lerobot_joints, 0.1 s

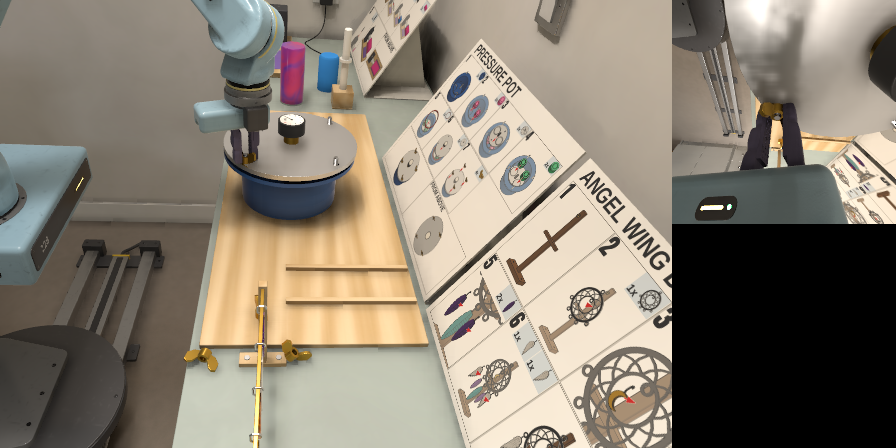R joints -24 29 -34 111 7 54 32, 519 -14 133, 0 0 -100, 93 37 0, 14. Torso joints 448. Base. Camera 565 -737 549, 11 79 -60, 99 -8 8
{"j1.pos": -23.9, "j2.pos": 28.6, "j3.pos": -34.0, "j4.pos": 110.9, "j5.pos": 7.1, "j6.pos": 54.4, "j7.pos": 32.1, "grip.pos": 19, "t1.pos": 447.5, "forward.pos": 0.0, "left.pos": 0.0, "turn_left.pos": 0.0}

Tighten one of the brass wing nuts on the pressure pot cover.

{"j1.pos": -24.9, "j2.pos": 28.9, "j3.pos": -35.4, "j4.pos": 110.9, "j5.pos": 7.9, "j6.pos": 54.8, "j7.pos": 36.1, "grip.pos": 0, "t1.pos": 447.5, "forward.pos": 0.0, "left.pos": 0.2, "turn_left.pos": 0.0}
